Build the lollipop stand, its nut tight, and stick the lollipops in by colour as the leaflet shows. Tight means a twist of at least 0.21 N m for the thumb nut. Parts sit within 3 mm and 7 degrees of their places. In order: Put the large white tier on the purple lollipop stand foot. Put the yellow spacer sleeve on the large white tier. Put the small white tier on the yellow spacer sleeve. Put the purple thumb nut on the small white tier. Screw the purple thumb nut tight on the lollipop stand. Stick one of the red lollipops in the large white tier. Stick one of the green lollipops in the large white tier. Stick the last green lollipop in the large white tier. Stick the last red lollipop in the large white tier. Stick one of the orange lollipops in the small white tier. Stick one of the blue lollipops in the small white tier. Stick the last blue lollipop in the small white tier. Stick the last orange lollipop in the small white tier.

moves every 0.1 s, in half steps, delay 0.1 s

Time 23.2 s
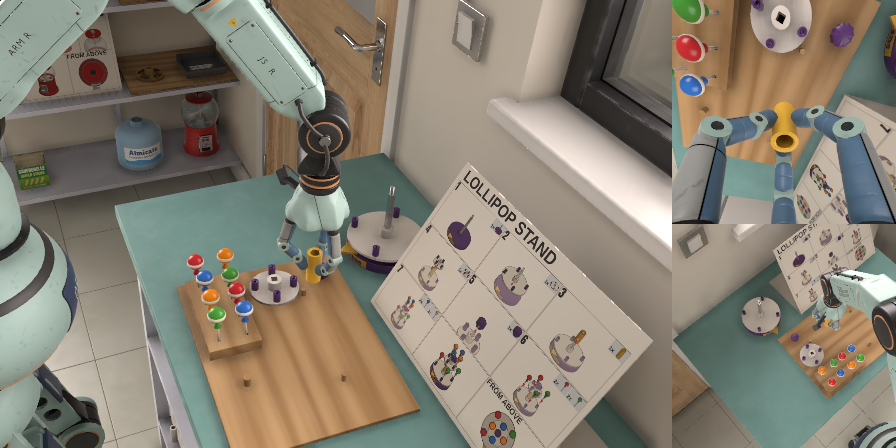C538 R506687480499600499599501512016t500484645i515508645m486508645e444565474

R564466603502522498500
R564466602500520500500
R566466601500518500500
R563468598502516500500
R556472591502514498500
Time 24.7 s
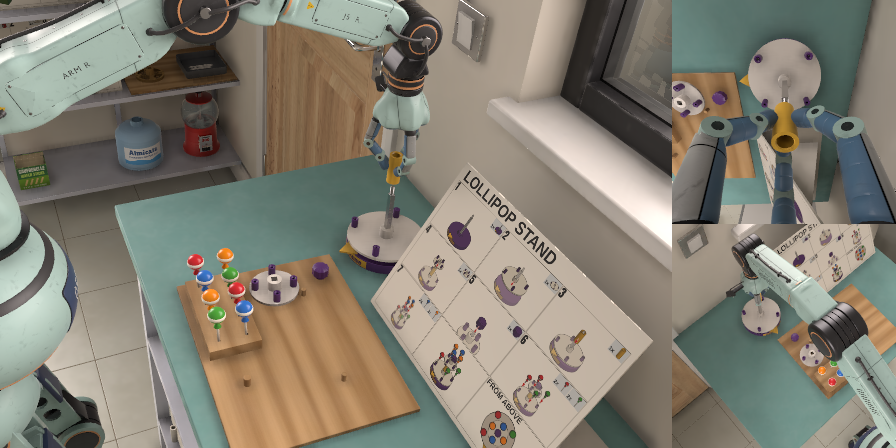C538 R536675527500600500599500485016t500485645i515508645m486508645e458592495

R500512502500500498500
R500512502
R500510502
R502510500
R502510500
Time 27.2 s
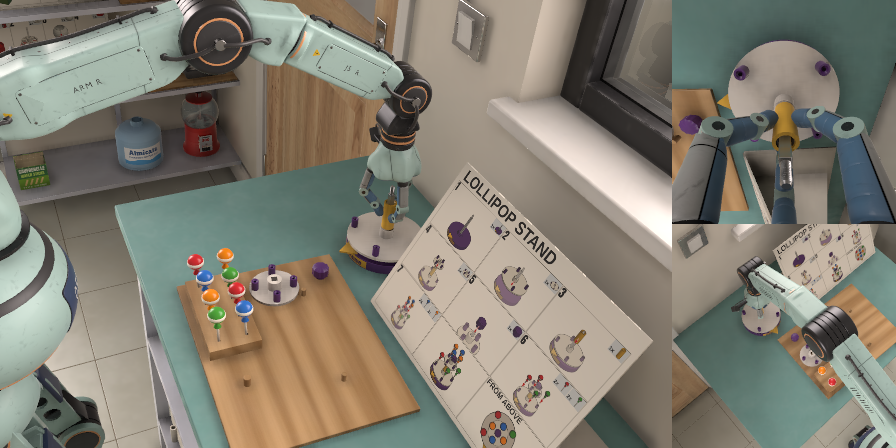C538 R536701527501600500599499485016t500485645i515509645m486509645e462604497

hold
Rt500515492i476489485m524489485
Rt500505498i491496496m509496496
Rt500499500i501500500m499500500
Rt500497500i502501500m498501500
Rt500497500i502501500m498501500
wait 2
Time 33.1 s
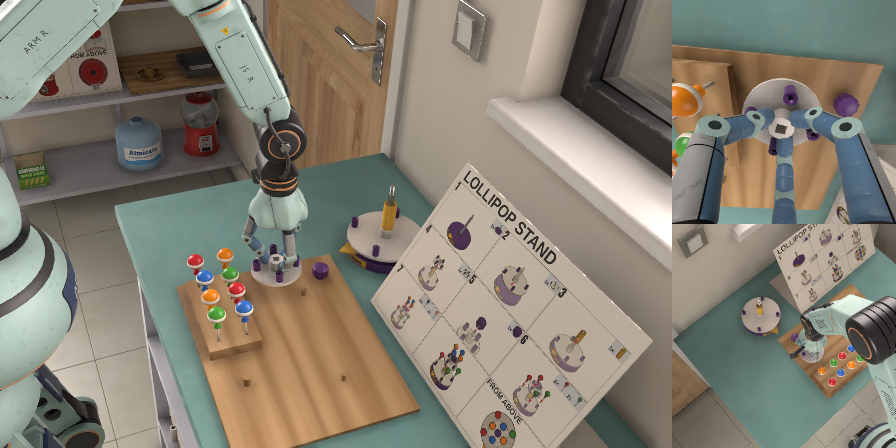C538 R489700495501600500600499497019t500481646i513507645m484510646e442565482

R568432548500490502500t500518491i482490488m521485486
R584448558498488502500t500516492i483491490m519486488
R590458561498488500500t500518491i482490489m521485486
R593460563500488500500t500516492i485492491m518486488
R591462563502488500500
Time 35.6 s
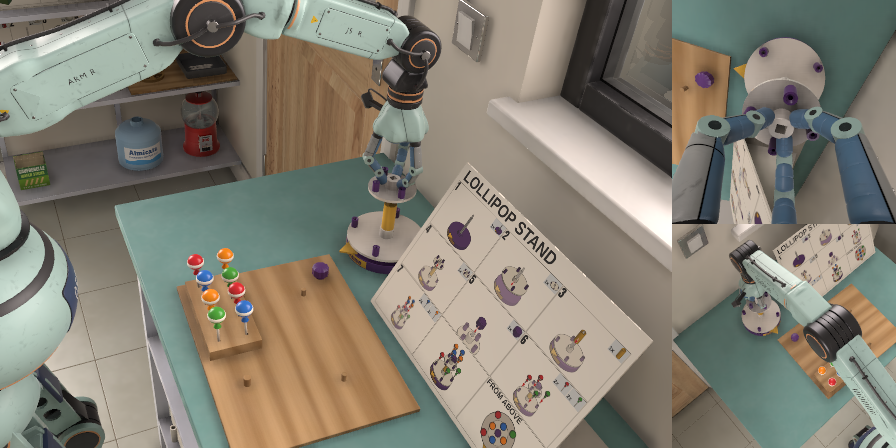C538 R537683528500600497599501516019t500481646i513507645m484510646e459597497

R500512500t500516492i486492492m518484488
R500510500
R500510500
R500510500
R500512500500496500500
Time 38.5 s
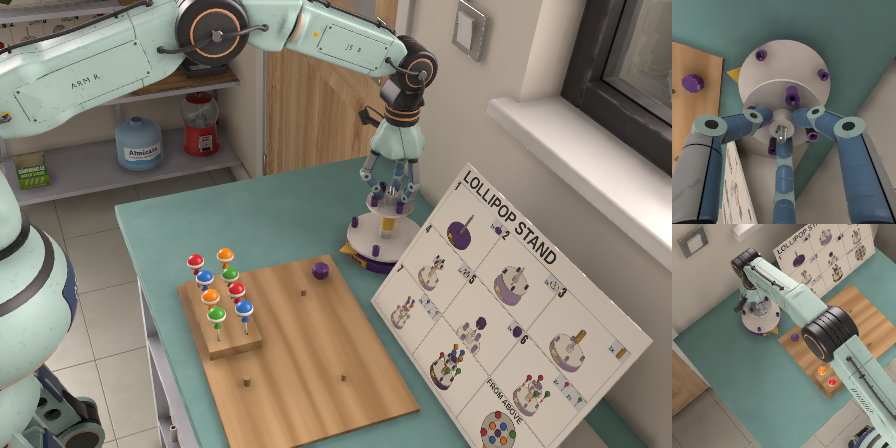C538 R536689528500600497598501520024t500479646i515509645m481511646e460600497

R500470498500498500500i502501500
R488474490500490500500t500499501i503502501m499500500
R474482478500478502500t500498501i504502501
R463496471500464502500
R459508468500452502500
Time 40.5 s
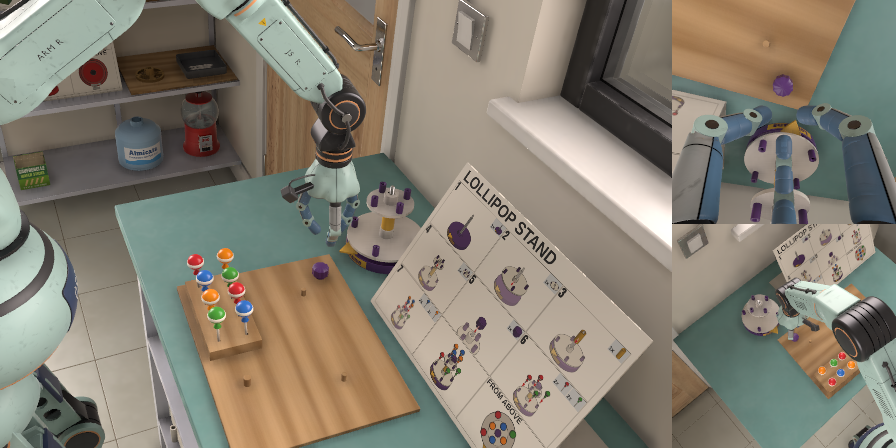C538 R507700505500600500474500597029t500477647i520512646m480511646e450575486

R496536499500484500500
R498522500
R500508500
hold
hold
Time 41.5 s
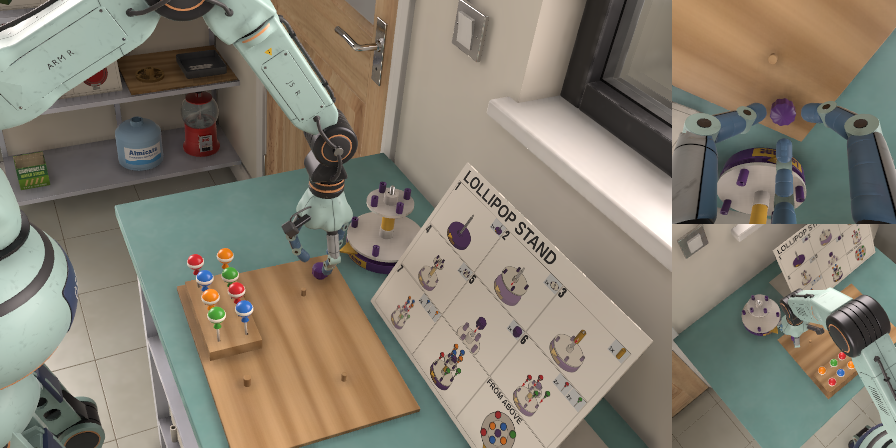C538 R506713503500600500463500593042t500471647i525514646m475515646e455582487

R498528500
R500514500
R500504500
hold
hold
Rt500512500i490494500m510494500
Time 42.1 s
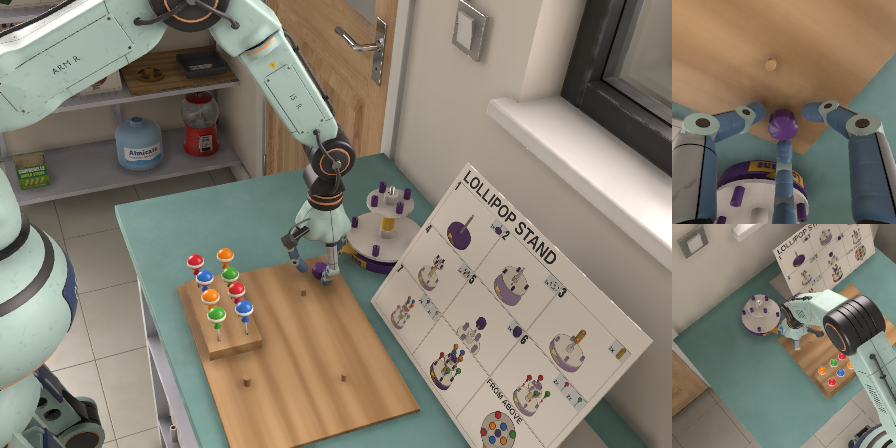C538 R506717503500600500463500593043t500471647i526515646m474515647e456584487

hold
Rt500508500i490494500m510494500
Ri498499500m502499500
Rt500507497i492496496m508495496
Rt500514493i484491490m516491490
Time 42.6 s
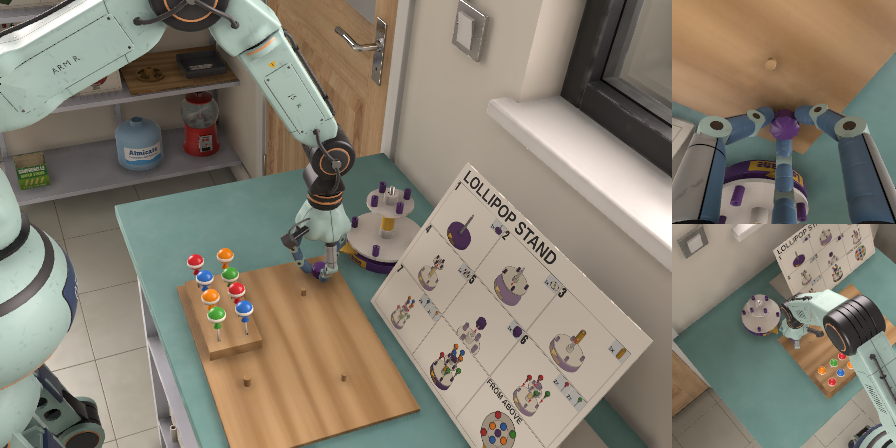C538 R506717503500600500463500593025t500480647i518510647m482511647e456584487

Rt500518490i478488486m522487486
Rt500517491i479488487
R500490500t500516492
R500474500
R505454503500494500500
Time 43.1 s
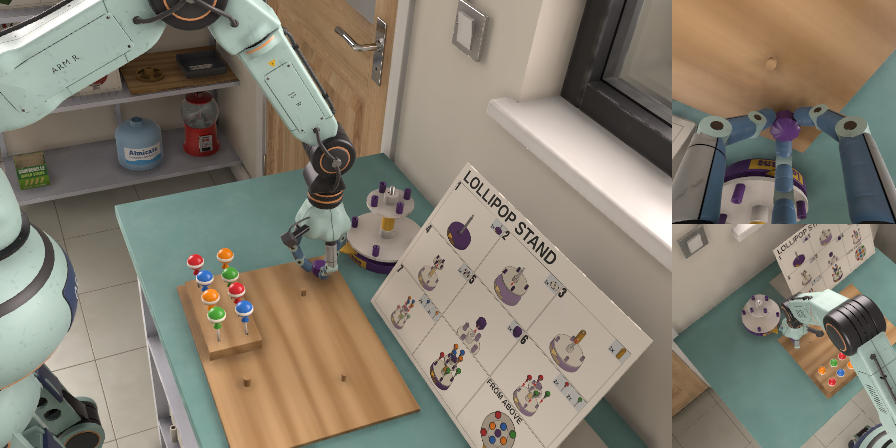C538 R506714503500600500463500593022t500482646i517510646m482510646e455582487

R514434510500484500500
R525428520500470500500
R537432531500456500500
R546442537500448502500
R548450539500444502500
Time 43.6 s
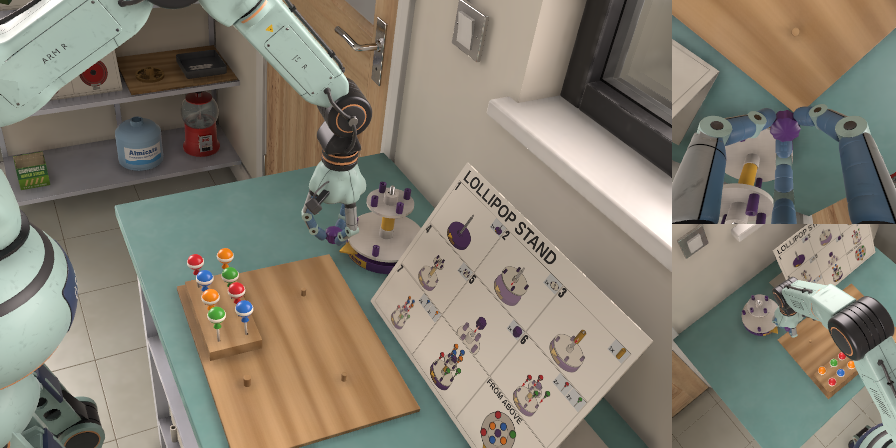C538 R514696509500600500435500576022t500482646i517510646m482510646e451577488

R548456537500444500500
R548458537500444500500
R548458539500444500500
R551456543502446500500
R551458543502452500500i479489488m522489487
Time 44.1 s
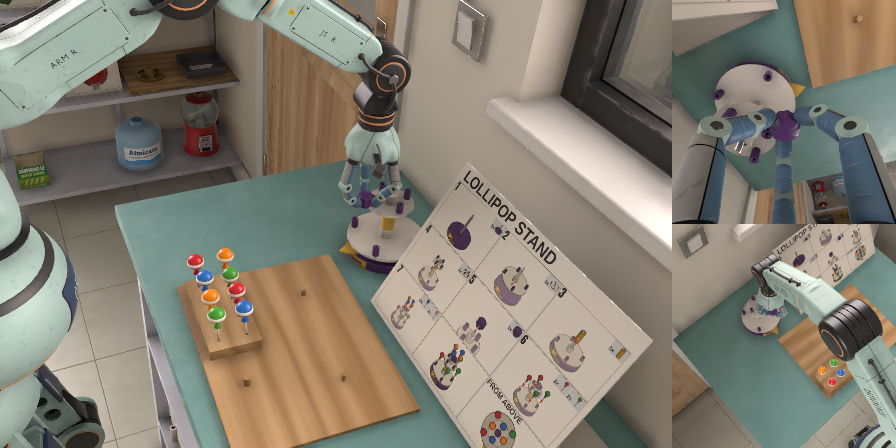C538 R527684520499600500406499533022t500482646i517509646m482510646e454584492

R548464539500464500500
R539478530500478498500
R525500520500490498500
R514508510
R505506503
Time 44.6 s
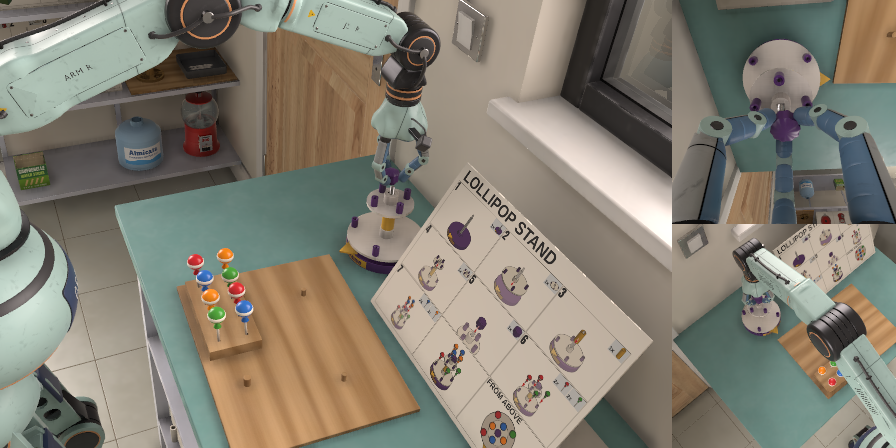C538 R536680527500600499401500514022t500482646i517510646m482510646e459594495

hold
hold
hold
R500500500502494500500
R502502500502480500500
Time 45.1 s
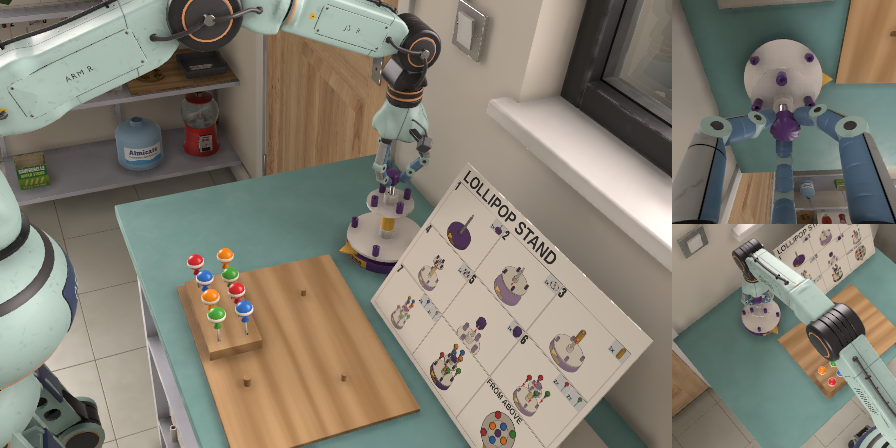C538 R536680527500600500401500513022t500482646i517510646m482510646e459594495

R502504498500472500500
R502504498500470500500
R502504500500470500500i478490488
R502504500500470500500
R500506500500476500500
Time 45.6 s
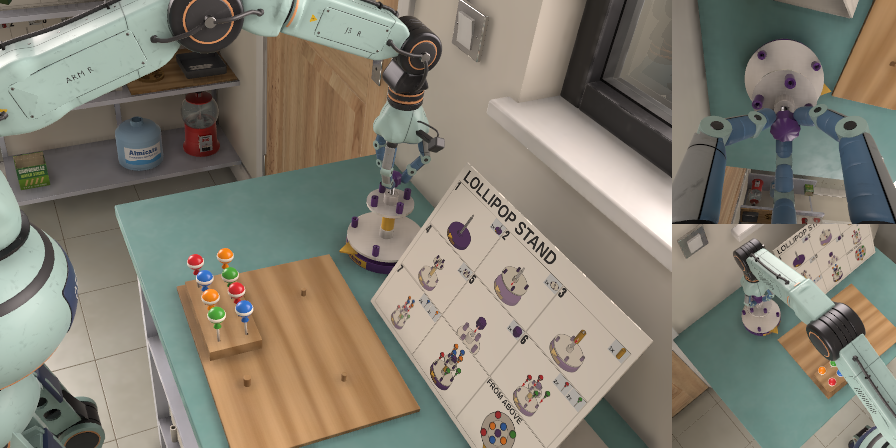C538 R537681527500600500401500484022t500482646i517510646m482510646e459595495

R500506500
R500508500
R500510500
R500510500
R500508500
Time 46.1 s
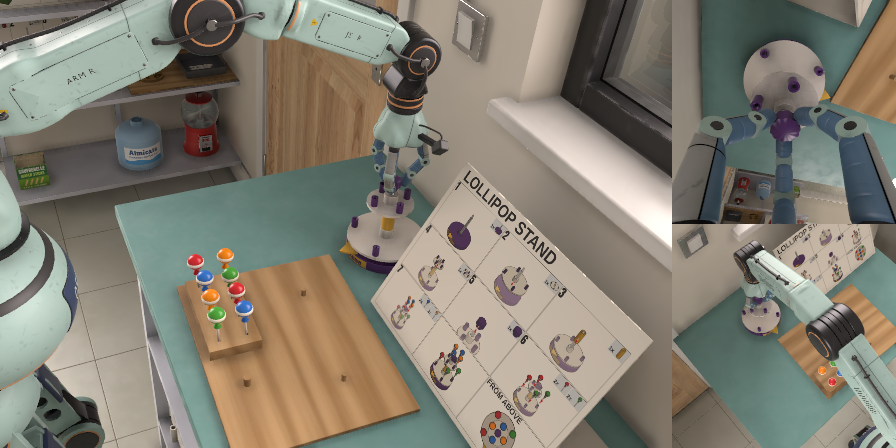C538 R537684527500600500402500480022t500482646i517510646m482510646e460596495

R500506500
R500504500
hold
hold
Rt500518491i475488485m526487484
R498502500500506500500t500524487i469484478m533484477
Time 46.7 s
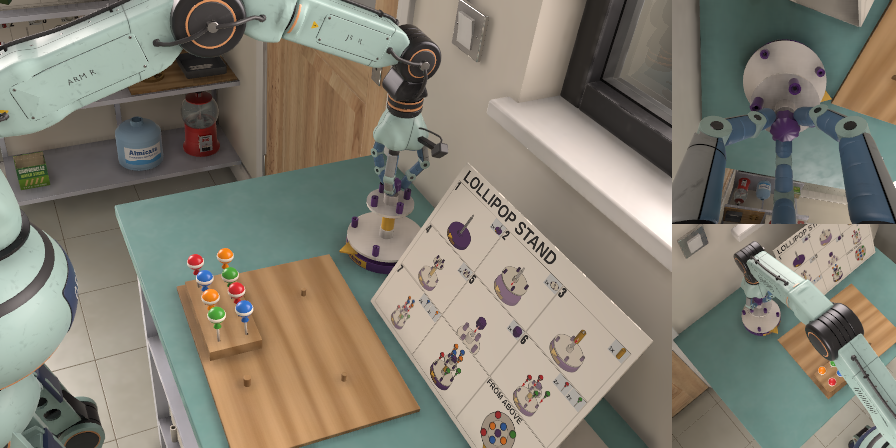C538 R537685527500600500402500480022t500482646i517510646m482510646e460597495

R498504500500512500500t500525486i468484477m533483476
R498506500500522500500
R498506498498538500500
R498504498498566502500i467485477
R498504500500594502500m533483476
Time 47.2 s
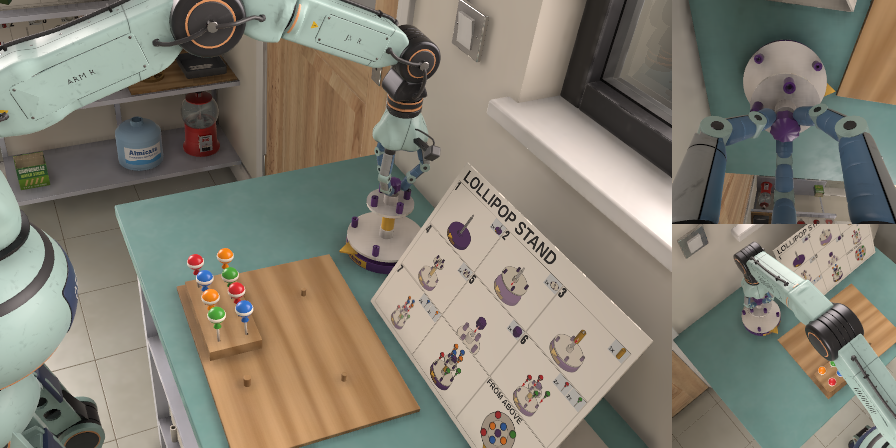C538 R537685527500600500401500512022t500483646i517509646m483510646e460597495

R498504500500606500500
R498504500500608500500
R498506500500610500500
R498504502500610500500
R500504502500608500500
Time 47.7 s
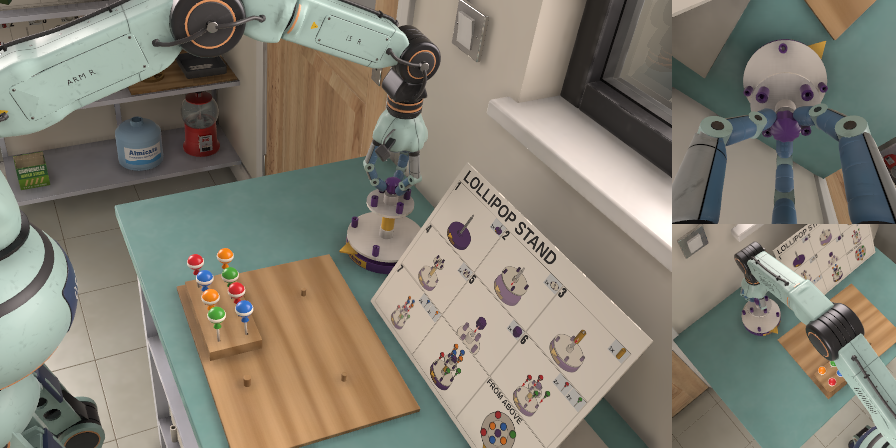C538 R537685527500600500458500591022t500483646i518509646m483510646e460596495

R500504502500608500500
R500504502500608500500
R500504502500610500500
R503504504500610500500t500524486i466486477m532482476
R503504504500610500500
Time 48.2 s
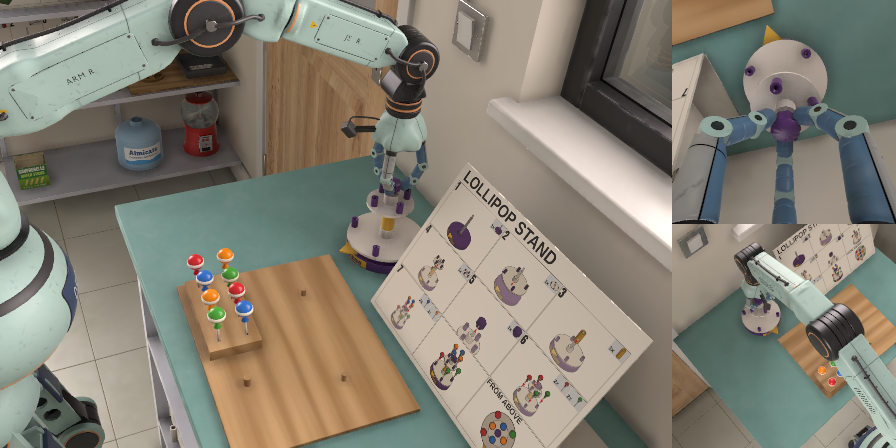C538 R536685527500600500556500583022t500483646i518509646m483510646e460596495

R502504502500608500500
R502504502500610500500
R504504501500610500500
R504504501500608500500
R504504499500610498500
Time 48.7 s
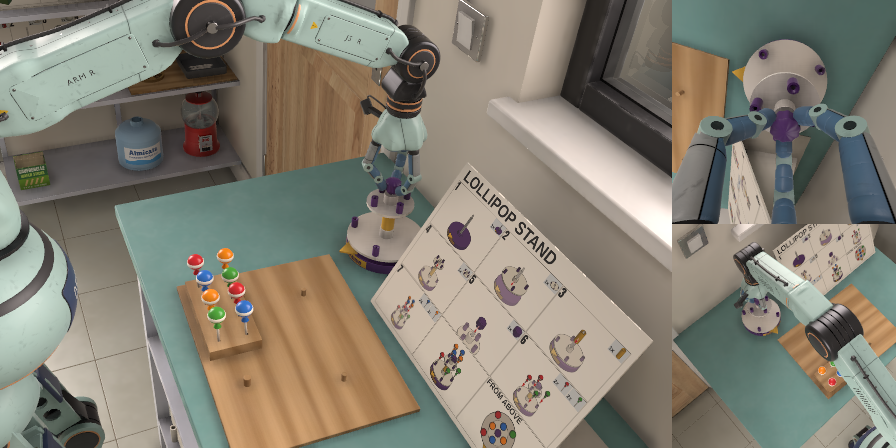C538 R536685527499600500600501496022t500483646i517509646m483510646e460597496

R504504499500610498500
R504504499500610500500
R504504497500608500500
R504506497500608498500
R504506497500610498500
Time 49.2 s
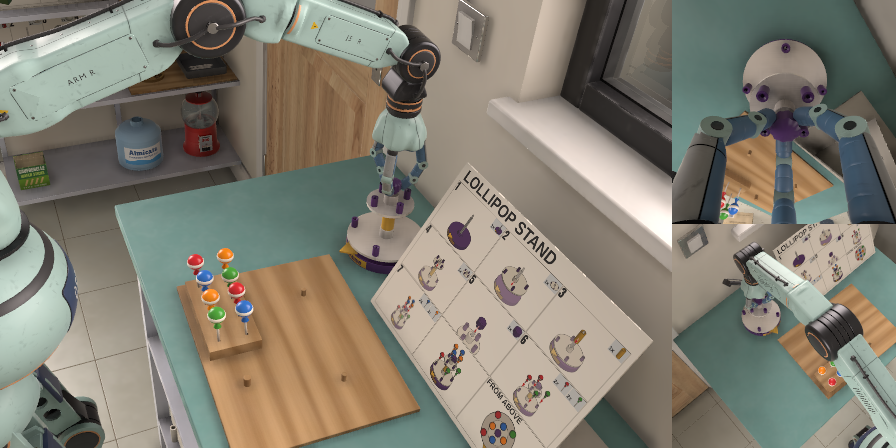C538 R536685527500600500549500413022t500483646i517509646m483510646e460597496

R502504498500610500500
R502504498500610500500
R501506496498610500500
R501506496498608500500
R499506496500610500500
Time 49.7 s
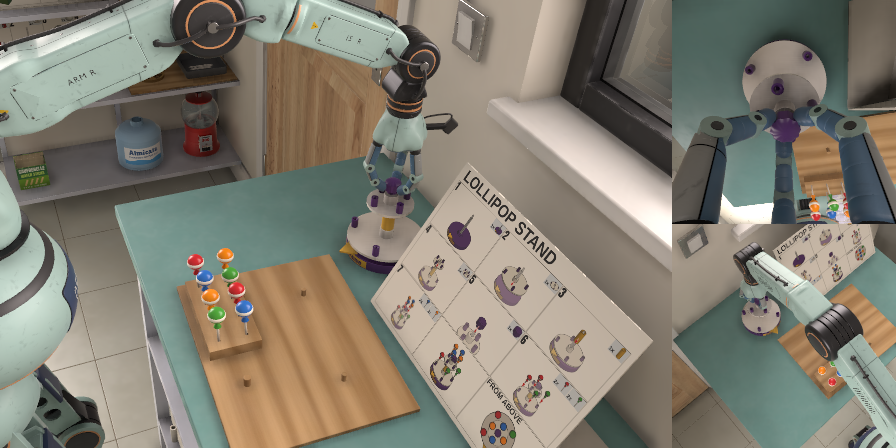C538 R537685527500600500450500413022t500483646i517509646m483510646e460597496

R499504496500602500500
R500504498500564500500
hold
Ri466486476m533484476
hold
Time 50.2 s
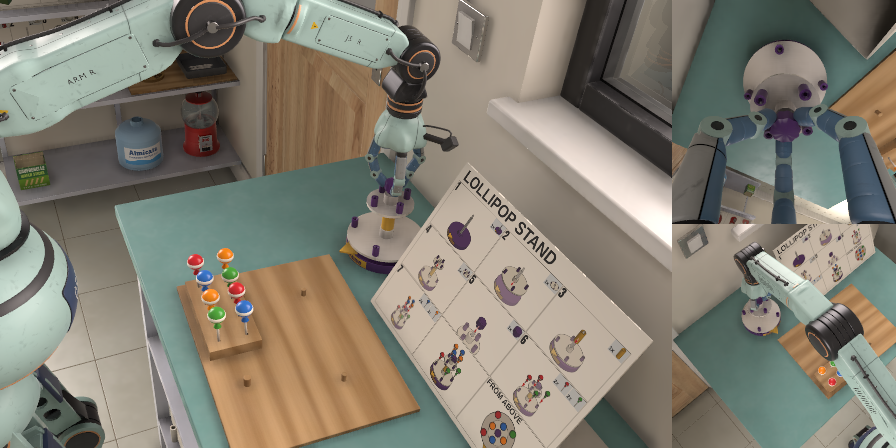C538 R537685527500600500415501447022t500483646i517510646m483510646e460597495

Rt500518491i474488484m527487484
R497500496498496502500t500506497i490496496m510495496
R497498496498492502500t500499500i501500500m499500500
R498498498500486500500t500498500i503502500m498502500
R498498498500474500500t500496500i504503500m497503500
R500498498500440500500t500491500i507505500m494505500
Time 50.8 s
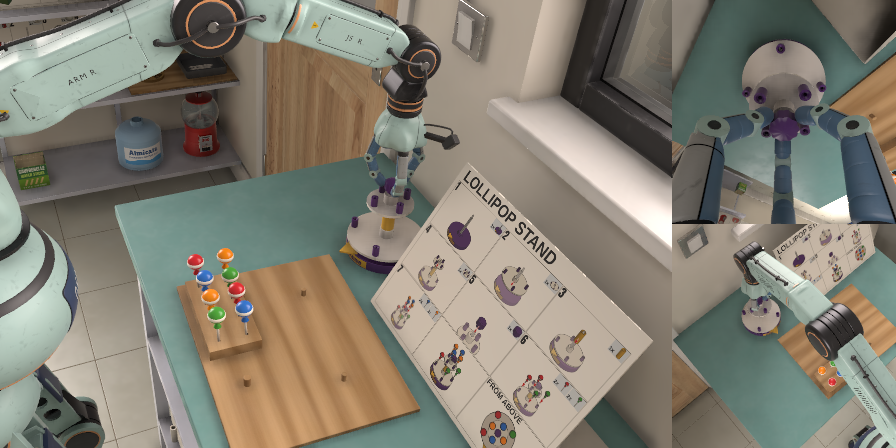C538 R537685527500600500422500437029t500478647i520511646m480511646e460597495

R500500500500408500500t500491500i505503501
R500500500500394500500t500494500m497502500
R500500500500390500500t500499500
R500500500500390500500
R500500500500390500500
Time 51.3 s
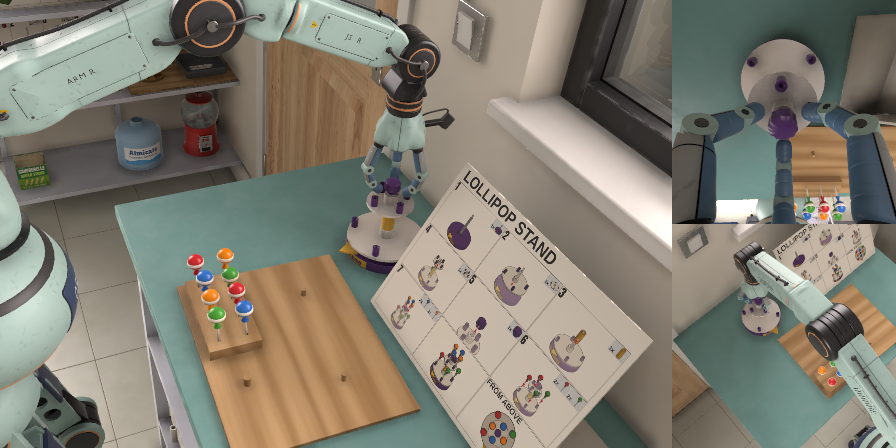C538 R537685527500600500507500400042t500470646i525514647m475514647e460596495

R500500500500390502500
R500500500500390502500
R500500500502392500500
R500500500502392500500
R500500500500390500500
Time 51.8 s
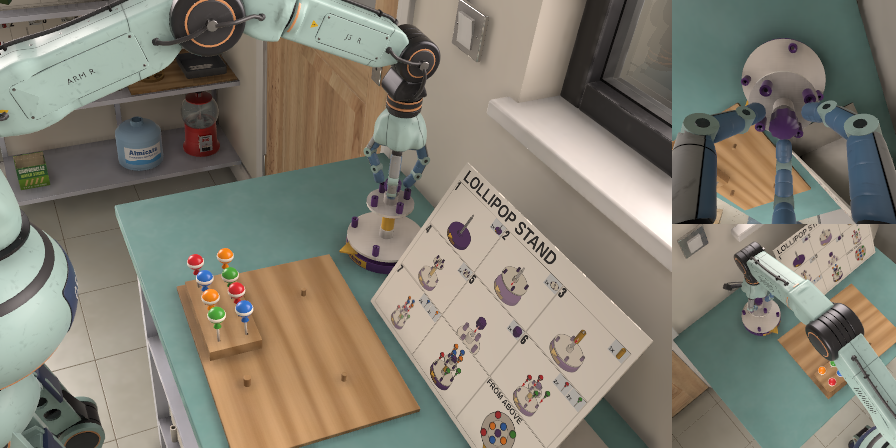C538 R537685527500600500589500455042t500471646i525514647m475514647e459596495

R500500500500390500500
R500500500500392500500
R500500500500392500500
R500500500500390500500
R500500500498390500500
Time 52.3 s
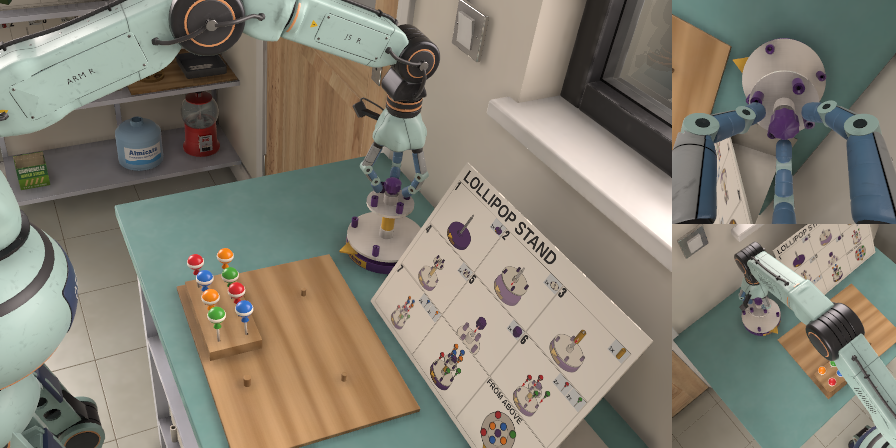C538 R537685527500600501584499554042t500471646i525514647m475514647e459596495

R500500500498390500500
R500500500500390502500
R500500500500392502500
R500502500500392500500
R500502500500392500500
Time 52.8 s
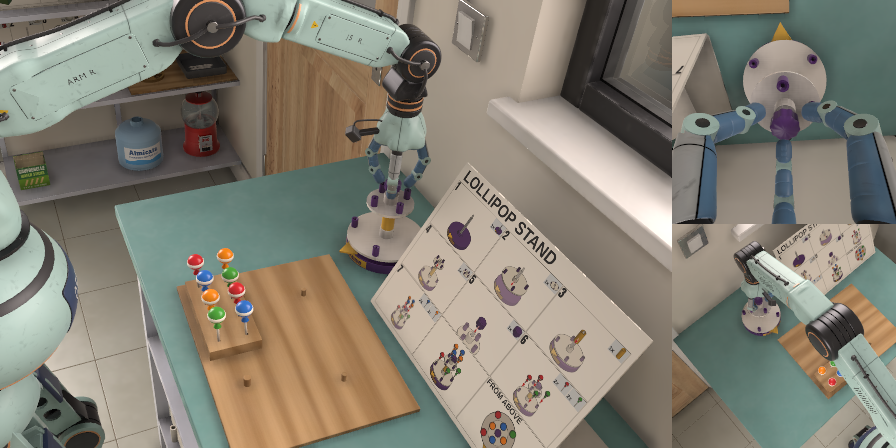C538 R537685527500600500496500600042t500471646i525514647m475514647e460596495

R500500500500390500500
R500500500500392500500
R500500500500390500500
R500500500500390500500
R500500500500390500500
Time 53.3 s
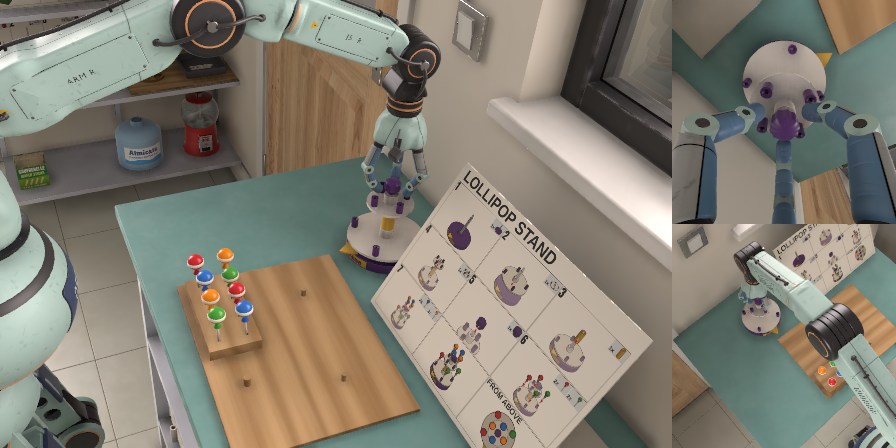C538 R537685527500600500412500547042t500471646i525514647m475514647e460596495

R500500500500390500500
R500500500500400500500
R500500500500438500500
R500500500500478500500
hold
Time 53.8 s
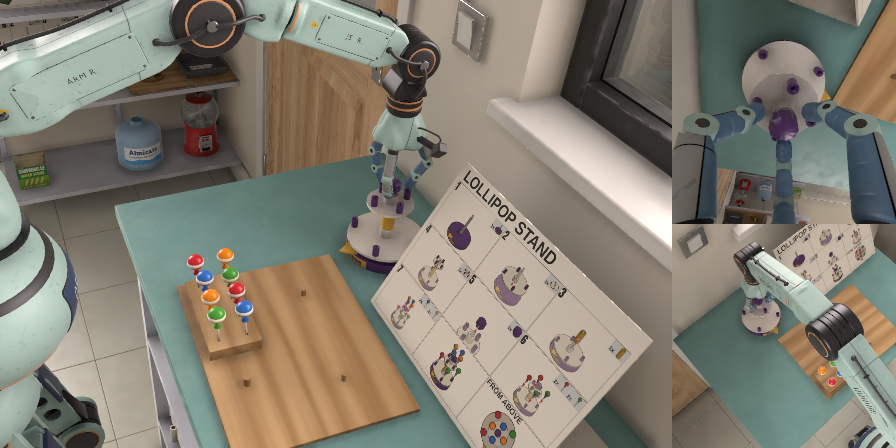C538 R537685527500600500402500479042t500471646i525514647m475514647e460596495

hold
Rt500511500i491495500m510495500
R500498500500502500500t500505498i492496497m507496497
R500498500500508500500t500503500i496498500m503498500
R500498500500518500500t500504500i496498500
R500500500500540500500t500502501i498499501m498501501
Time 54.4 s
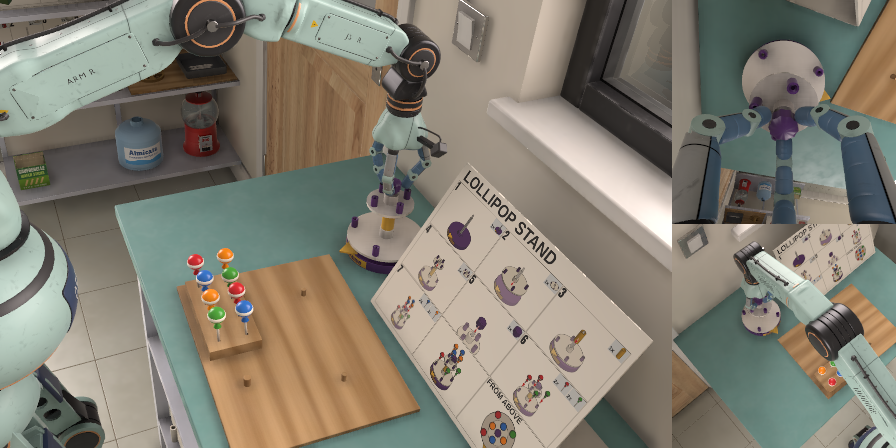C538 R537684527500600500401500484029t500477646i519511646m480512646e460596495

R500502500500574500500t500504500i497498500
R500502500500596500500t500505498i492496496m508495497
R500502502500604500500t500513493i481491489m519489490
R500504502500606500500t500520489i472486481m527484483
R500504502500606500500t500520489i471486480m527485483
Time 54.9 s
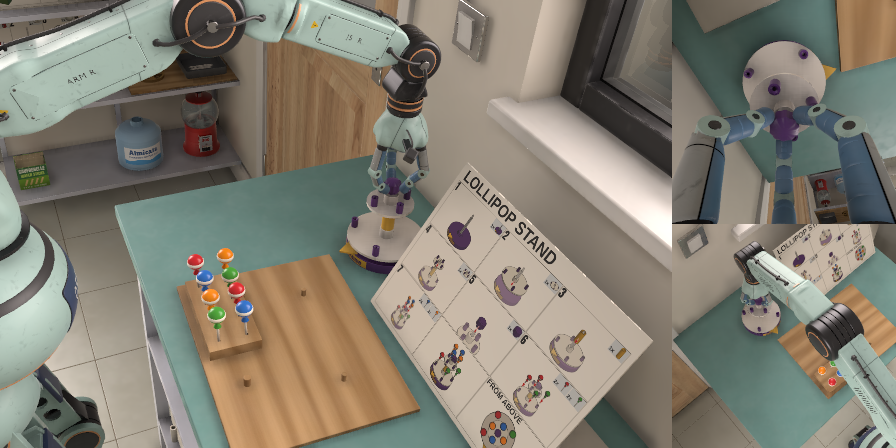C538 R537685527500600500419500558023t500481645i517508646m482510645e460597495

R500504502500604500500
R500504502500604500500
R500504502500604500500i470488481m525486484
R502504502500604500500
R502504502500604500500
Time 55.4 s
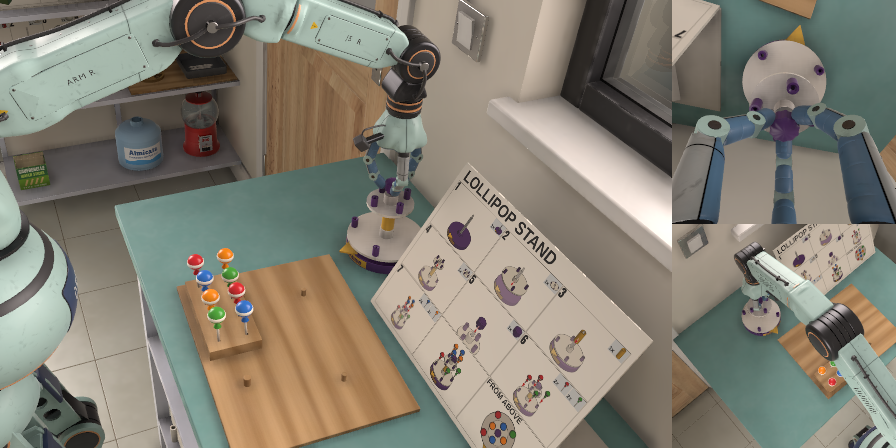C538 R536685527500600500504500600022t500482645i517507646m482510645e460597495

R502504500500604500500
R502502500500604500500
R502502500500606500500
R502504500498604500500
R504504499498604500500
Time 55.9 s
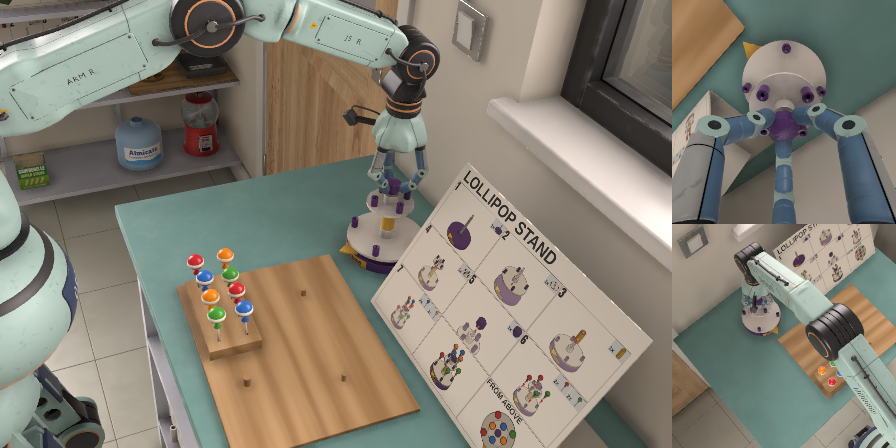C538 R536685527500600500586500551022t500482645i517508646m482510645e460597495

R504504499500604500500
R502504498500604498500
R502504498500606500500i470489481
R502504498500604500500
R502504498500604500500
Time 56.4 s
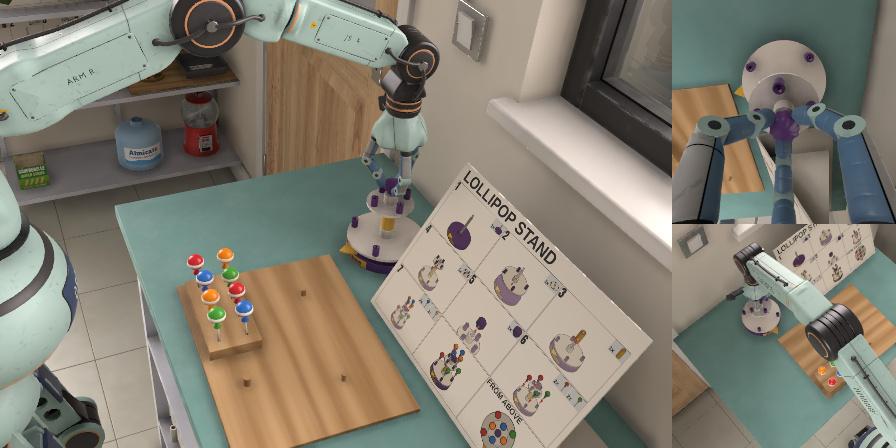C538 R536685527500600500590500456022t500482645i517508646m482510645e460597495

R501504496498604500500
R501504496498604500500
R499504496500604500500
R499504496500606500500
R499504496500604500500
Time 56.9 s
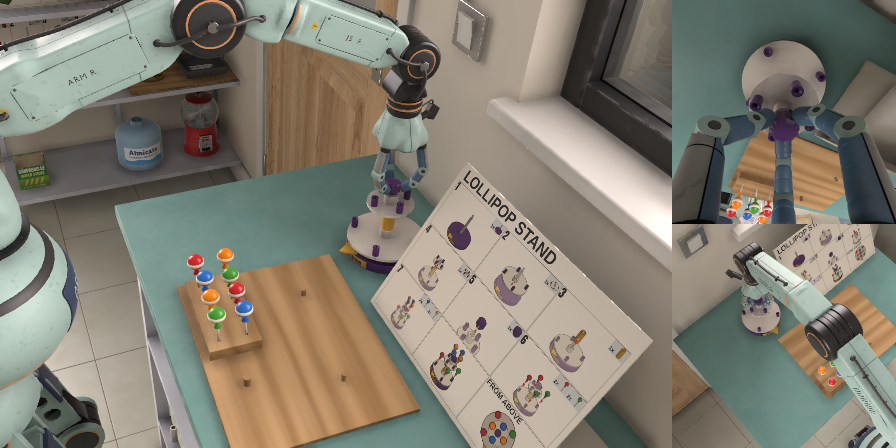C538 R537685527500600500513500401022t500482645i517508646m482509645e460597495

R500504498498604500500t501519490i470489481m527488484
R498504498498604500500
R498506498500604500500
R498506498500594500500
R498504498500556502500
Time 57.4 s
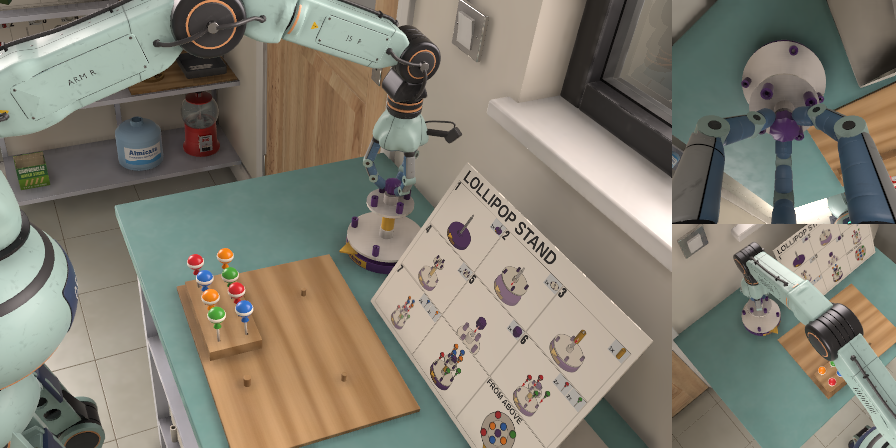C538 R537685527500600500425500434022t500482645i517508646m482510645e460597495

R498506498500518502500
hold
hold
R498502500498496500500t501514494i478491488m520491490
R498498500498490500500t500504498i493498497m506497497
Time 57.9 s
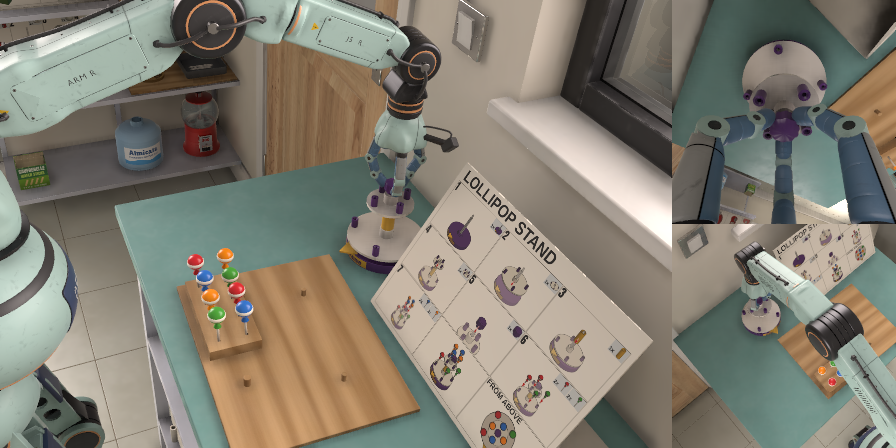C538 R537685527500600500415500447022t500482645i517508646m482510645e460597495

R498498500500484500500t500499500i501501500m499501500
R498500500500472500500t500497500i503501500m498502500
R498500500500440500500t500495500i505503500m496503500
R498500500500408500500t500492500i507505500m494504500
R500500500500394500500t500493501m496503501
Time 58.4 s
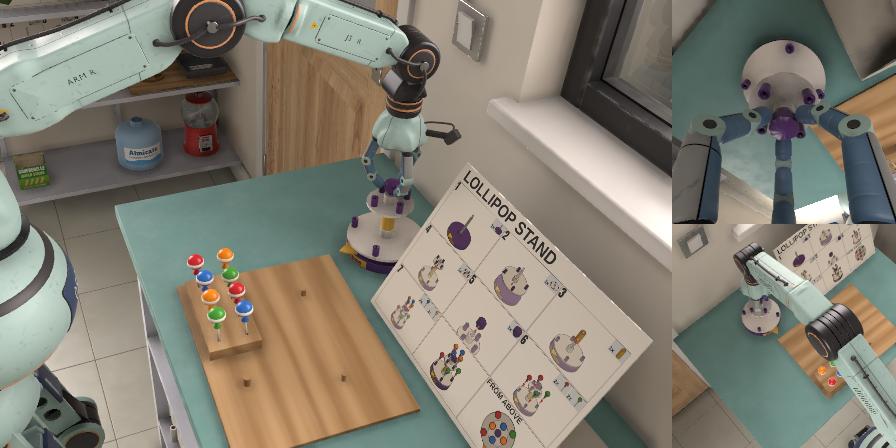C538 R536685527500600500448500415035t500475646i522512646m477513646e460596495

R500500500500390502500t500496501i503503501
R500500500500392502500
R500500500500390500500
R500500500502390500500
R500500500502390500500
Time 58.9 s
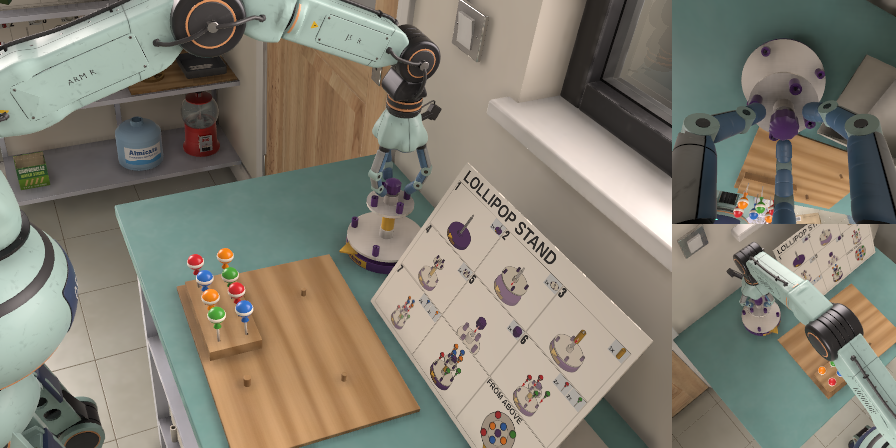C538 R536685527500600500547500412042t500471646i525515647m475514647e460596495

R500500498500390500500
R500500500500392500500
R500500500500392500500
R500500500500390500500
R500500500500390502500
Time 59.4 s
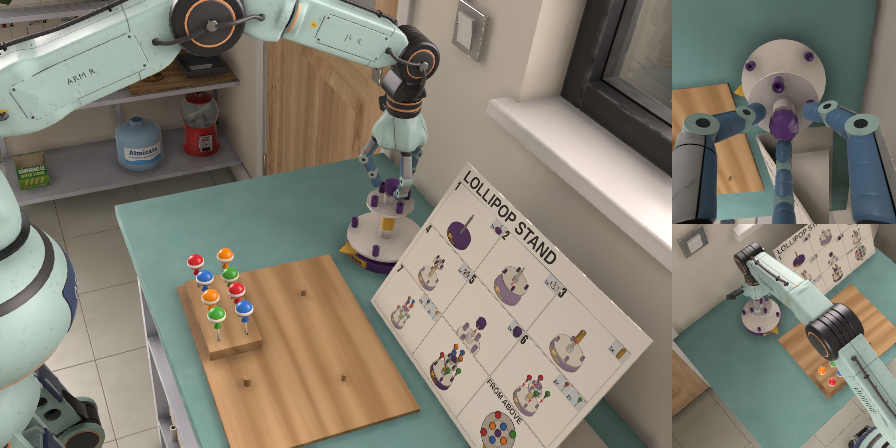C538 R536685527500600500600500496042t500471646i525515647m475514647e459596495

R500500500500392502500
R500500500500392500500
R500500500500390500500
R500500500500390500500
R500502500500390500500
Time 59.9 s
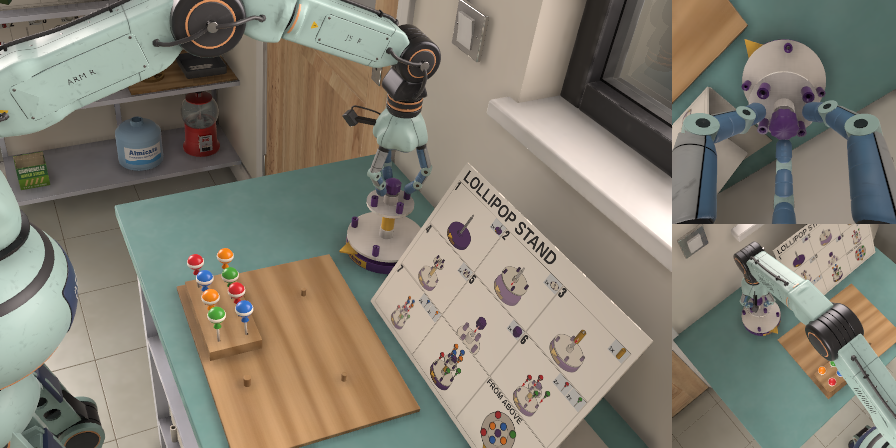C538 R537685527500600500555500584042t500471646i525515647m475514647e460597495

R500502500500390500500
R500500500500392500500
R500500500500390500500
R500500500500390500500
R500500500500392500500
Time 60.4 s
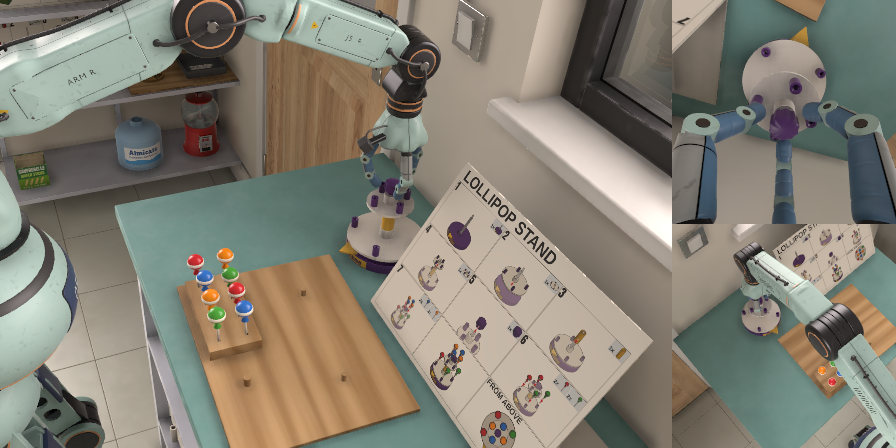C538 R537685527500600500455500589042t500471646i525515647m475514647e460597495

R500500500500392500500
R500500500500392500500
R500500500500390500500
R500500500500390500500
R500500500500398500500
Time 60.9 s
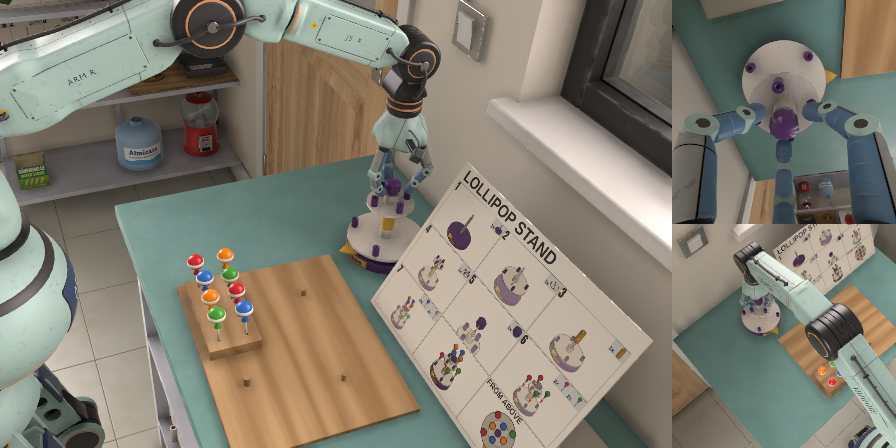C538 R537685527500600500400500507042t500471646i525515647m475514647e460597495

R500500500500438500500
R500500500500478500500
hold
hold
Rt500506500i494497500m505497500
R500500500500502500500t500503500i497498499m503498499
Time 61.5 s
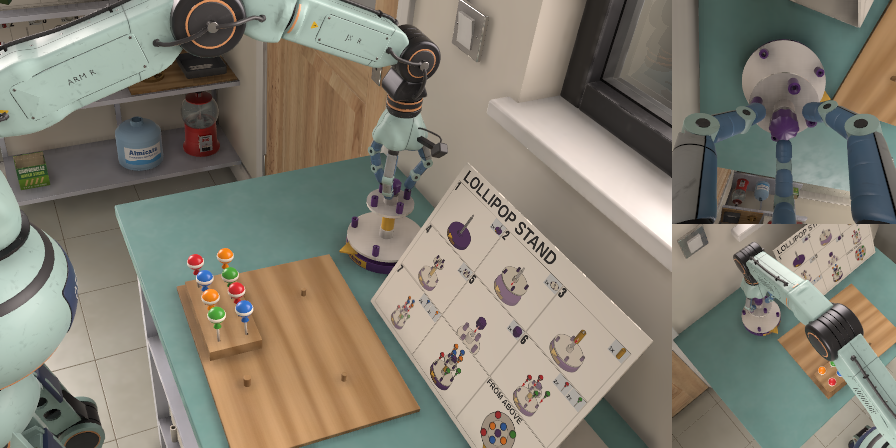C538 R537685527500600500402500479039t500473647i524514647m476514647e460597495

R500498500500506500500t500509497i487492495m512493495
R500498500500512500500t500505500i495497500m504498500
R500500500500524500500t500503501
R500500500500558500500t500501500i497499499m503498499
R500502500500588500500t500510495i485492491m514491492
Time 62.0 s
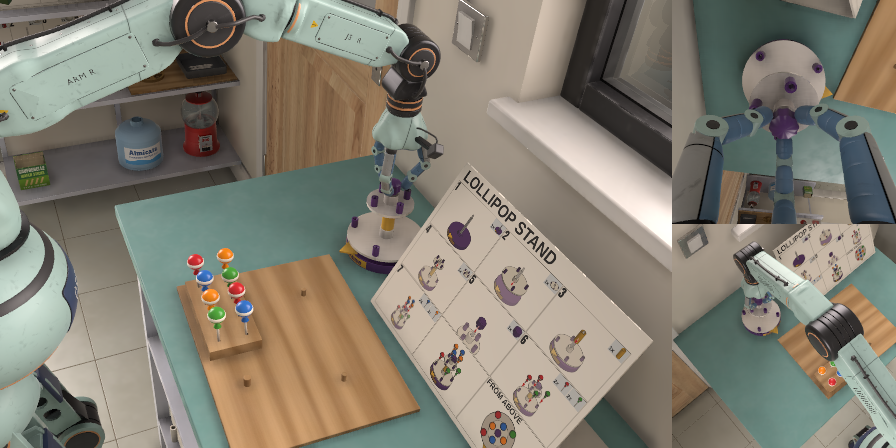C538 R537685527500600500400500504027t500479646i519510647m481511646e460597495

R500504500500600500500t500518490i475487483m524486484
R500504500500604500500t500519489i473487482m525485483
R500504500500606500500t500518490i474488483m524486484
R500504500500604500500t500517491
R500506500500604500500
